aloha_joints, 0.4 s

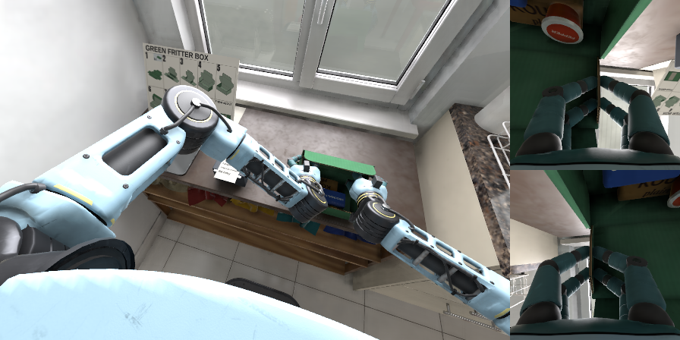R joints 32 51 -69 117 -15 -67 0, 531 -201 875, 87 -9 -49, 13 99 5, 0, tips 18 -12 128, 19 3 126, -19 4 127, -19 -11 129. L joints 83 1 -124 92 21 -84 40, 531 -14 875, 87 10 -49, -14 99 -6, 0, tips 19 12 129, 19 -3 126, -19 -3 126, -19 11 129. Torso joints 720. Base. Head 17 56. Camera 122 19 1407, 53 17 -83, 29 -96 0
[1.447, 0.016, -2.173, 1.614, 0.369, -1.464, 0.689, 0.00, 0.019, 0.012, 0.129, 0.019, -0.003, 0.126, -0.019, -0.003, 0.126, -0.019, 0.011, 0.129, 0.552, 0.891, -1.209, 2.035, -0.253, -1.167, -0.001, 0.00, 0.018, -0.012, 0.128, 0.019, 0.003, 0.126, -0.019, 0.004, 0.127, -0.019, -0.011, 0.129, 0.720, 0.000, 0.000, 0.000, 0.299, 0.979]

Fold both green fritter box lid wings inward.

[1.217, -0.098, -2.317, 1.431, -0.003, -1.699, 0.868, 0.00, 0.019, 0.008, 0.127, 0.019, 0.002, 0.123, -0.019, 0.002, 0.123, -0.019, -0.007, 0.120, 0.383, 0.817, -1.297, 1.861, -0.913, -1.166, 0.391, 0.00, 0.018, -0.008, 0.127, 0.019, -0.003, 0.123, -0.019, 0.003, 0.126, -0.019, 0.008, 0.119, 0.719, 0.000, 0.000, 0.000, 0.298, 0.979]
